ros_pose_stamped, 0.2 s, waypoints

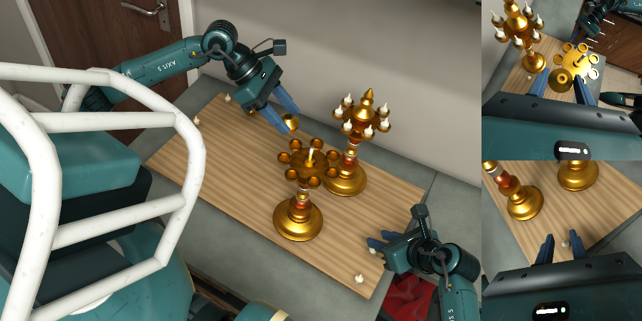R 503 -281 78, 35 62 -71, 87 -49 0, 30. L 523 -20 297, 10 -70 -70, -99 -14 0, 47. Base. Camera -52 -268 927, 53 33 -78, 53 -85 0
right_pose: {position: {x: 0.5031, y: -0.2814, z: 0.0784}, orientation: {x: -0.798, y: -0.464, z: -0.331, w: 0.194}}
right_gripper: {position: 0.0303}
left_pose: {position: {x: 0.5234, y: -0.0204, z: 0.2974}, orientation: {x: 0.696, y: -0.605, z: 0.292, w: 0.251}}
left_gripper: {position: 0.0475}
base: {forward: 0.0000, left: 0.0000, turn_left: 0.000}

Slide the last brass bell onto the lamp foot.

right_pose: {position: {x: 0.5031, y: -0.2815, z: 0.0785}, orientation: {x: -0.798, y: -0.464, z: -0.331, w: 0.194}}
left_pose: {position: {x: 0.4964, y: -0.0388, z: 0.3134}, orientation: {x: 0.683, y: -0.620, z: 0.287, w: 0.257}}
left_gripper: {position: 0.0345}
base: {forward: -0.0001, left: 0.0000, turn_left: 0.000}
